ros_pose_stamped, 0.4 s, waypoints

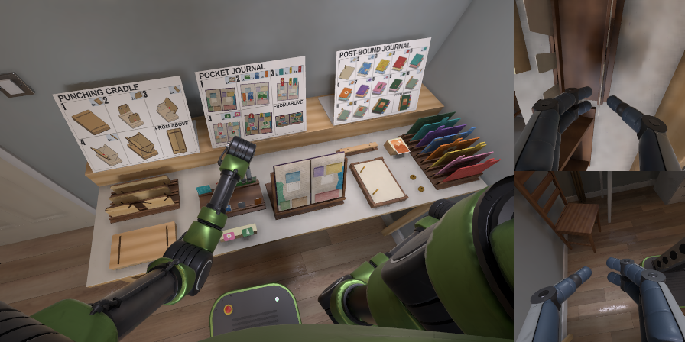R 59 -604 998, -71 -1 -71, 3 100 -4, 21, tips 0 -20 145, 12 18 147, -12 18 146. L 571 -51 918, -9 -6 -99, 99 6 -9, 21, tips 0 19 146, 12 -18 147, -12 -18 147. Base. Camera 101 -15 1703, 52 -9 -85, -18 -98 0
right_pose: {position: {x: 0.0588, y: -0.6042, z: 0.9980}, orientation: {x: -0.020, y: -0.924, z: 0.012, w: 0.382}}
right_gripper: {position: 0.0212}
right_thumb: {thumb_x: 0.0000, thumb_y: -0.0199, thumb_z: 0.1452}
right_index: {index_x: 0.0115, index_y: 0.0185, index_z: 0.1466}
right_middle: {middle_x: -0.0115, middle_y: 0.0183, middle_z: 0.1461}
left_pose: {position: {x: 0.5710, y: -0.0514, z: 0.9184}, orientation: {x: -0.683, y: -0.728, z: 0.051, w: 0.011}}
left_gripper: {position: 0.0207}
left_thumb: {thumb_x: 0.0000, thumb_y: 0.0194, thumb_z: 0.1456}
left_index: {index_x: 0.0115, index_y: -0.0183, index_z: 0.1467}
left_middle: {middle_x: -0.0115, middle_y: -0.0183, middle_z: 0.1467}
base: {forward: 0.0000, left: 0.0000, turn_left: 0.000}

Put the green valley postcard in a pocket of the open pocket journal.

right_pose: {position: {x: 0.0587, y: -0.6040, z: 0.9981}, orientation: {x: -0.020, y: -0.924, z: 0.012, w: 0.382}}
right_thumb: {thumb_x: 0.0000, thumb_y: -0.0195, thumb_z: 0.1457}
right_index: {index_x: 0.0115, index_y: 0.0186, index_z: 0.1466}
right_middle: {middle_x: -0.0115, middle_y: 0.0185, middle_z: 0.1461}
left_pose: {position: {x: 0.5699, y: -0.0520, z: 0.9038}, orientation: {x: -0.683, y: -0.729, z: 0.051, w: 0.010}}
left_gripper: {position: 0.0161}
left_thumb: {thumb_x: 0.0000, thumb_y: 0.0179, thumb_z: 0.1454}
left_index: {index_x: 0.0115, index_y: -0.0170, index_z: 0.1466}
left_middle: {middle_x: -0.0115, middle_y: -0.0170, middle_z: 0.1466}
base: {forward: 0.0002, left: -0.0002, turn_left: 0.000}
